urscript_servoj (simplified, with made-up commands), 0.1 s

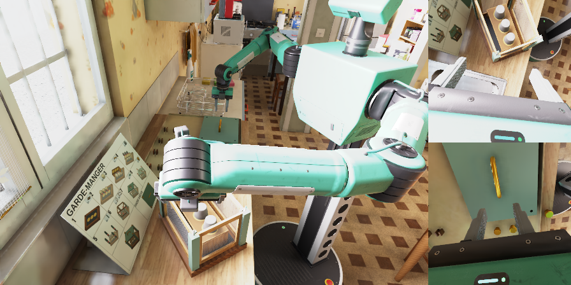R joints 83 113 -107 129 -104 70 -41, 272 -538 172, 0 -1 -100, -86 50 0, 45. L joints 95 28 -86 45 -60 100 89, 746 232 404, -22 -47 -86, -91 41 1, 110. Torso joints 850. Base. Camera 896 624 837, -37 -74 -56, -90 43 4
right: servoj([1.4482, 1.9694, -1.8650, 2.2555, -1.8070, 1.2298, -0.7225])
right: rq_move(150)
left: servoj([1.6596, 0.4920, -1.4923, 0.7928, -1.0500, 1.7539, 1.5451])
left: rq_move(1)
set_torso([0.850])
set_base([0.000, 0.000, 0.0000])

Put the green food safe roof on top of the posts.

right: servoj([1.4385, 1.9685, -1.8826, 2.2408, -1.8171, 1.2037, -0.7321])
set_base([0.000, 0.000, 0.0004])
